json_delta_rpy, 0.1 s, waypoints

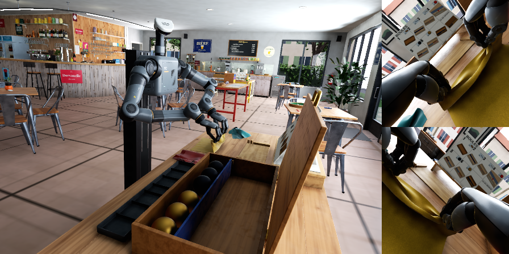R 503 -148 67, 23 0 -97, 96 15 23, 0, tips 17 51 118, 24 55 124, 6 56 124, -13 52 121. L 499 21 69, 22 -1 -98, -94 26 -22, 0, tips 15 -53 118, 24 -54 123, 6 -57 124, -13 -52 121. Base. Camera 848 -1445 495, -34 90 -26, 93 37 6

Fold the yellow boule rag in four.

{"right": {"position": {"x": -15.2, "y": -1.0, "z": -6.8}, "rotation": {"roll": 0.0, "pitch": 1.3, "yaw": 0.6}, "thumb": {"thumb_x": 4.2, "thumb_y": 19.1, "thumb_z": -11.1}, "index": {"index_x": -0.9, "index_y": -16.4, "index_z": -7.3}, "middle": {"middle_x": 0.0, "middle_y": -8.6, "middle_z": -4.2}, "ring": {"ring_x": -0.2, "ring_y": 0.8, "ring_z": 0.0}}, "left": {"position": {"x": -14.0, "y": -3.1, "z": -6.5}, "rotation": {"roll": 0.0, "pitch": 1.6, "yaw": 0.8}, "grip": 0.01, "thumb": {"thumb_x": 5.9, "thumb_y": -18.9, "thumb_z": -11.2}, "index": {"index_x": -0.8, "index_y": 15.9, "index_z": -8.1}, "middle": {"middle_x": 0.0, "middle_y": 7.4, "middle_z": -4.1}, "ring": {"ring_x": -0.1, "ring_y": 0.1, "ring_z": 0.0}}, "base": {"forward": -0.2, "left": 0.0, "turn_left": 0.0}}
